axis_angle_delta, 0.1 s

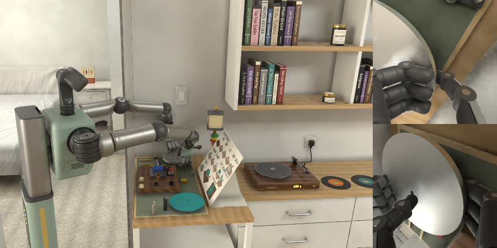R 726 108 57, 4 59 -81, -5 -81 -59, 51, tips 0 -35 145, 23 33 147, 0 33 146, -23 33 146. L 735 249 40, 7 -15 -99, 8 99 -14, 0, tips 0 0 145, 23 -11 108, 0 -11 108, -23 -11 108. Base. Camera -295 -1629 954, 49 81 -32, 86 -51 2

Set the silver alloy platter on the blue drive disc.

right position: -0.1 0.2 0.2; rotation: -0.47 0.25 0.85 0.1; gripper: 3.6; thumb: 0.0 0.0 0.0; index: 0.0 -0.2 -0.1; middle: 0.0 -0.5 -0.1; ring: 0.0 -0.2 0.0
left position: 0.0 -0.2 0.1; rotation: -0.74 -0.49 0.46 0.3; thumb: 0.0 -0.7 -0.4; index: 0.0 0.0 0.1; middle: 0.0 0.0 0.1; ring: 0.0 0.0 0.1
base: 0.0 0.0 0.0
